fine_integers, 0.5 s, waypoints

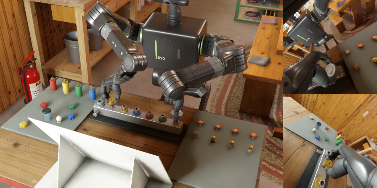R 508 -116 89, 0 -1 -100, -11 -99 1, 19, tips 15 29 124, 24 63 125, 6 63 125, -10 43 56, -22 42 51. L 508 166 99, 0 -1 -100, 99 15 0, 41, tips 15 -18 124, 24 -74 126, 6 -74 126, -10 -43 56, -22 -42 51. Base. Camera 1540 442 896, -77 -32 -56, -38 92 0
50819,-11554,8880,31308,-1797,32,1940,1483,2874,12390,2390,6332,12541,639,6296,12520,-1009,4268,5581,-2186,4160,5098,50838,16575,9916,20474,23774,-52,4090,1517,-1817,12438,2362,-7368,12571,648,-7448,12561,-997,-4323,5607,-2181,-4152,5125,0,0,0

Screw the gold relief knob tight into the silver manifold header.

50828,-11501,8873,31303,-1894,32,2141,1498,2754,12399,2407,6486,12565,639,6434,12549,-1064,4216,5601,-2120,4085,5131,50855,16599,9798,20657,23736,-21,4304,1501,-1669,12432,2353,-7542,12570,649,-7576,12569,-1014,-4312,5578,-2110,-4064,5190,1,-1,0
